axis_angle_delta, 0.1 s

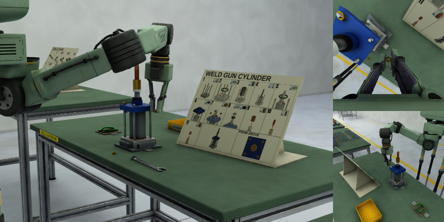R 686 -26 155, -4 8 -100, 63 -77 -9, 13. Base. Camera -196 -1355 408, 56 81 -17, 82 -57 0

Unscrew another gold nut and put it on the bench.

position: -1.7 -2.0 -4.7; rotation: -0.05 -0.01 -1.00 28.0; gripper: 0.9
base: 0.0 0.0 0.0
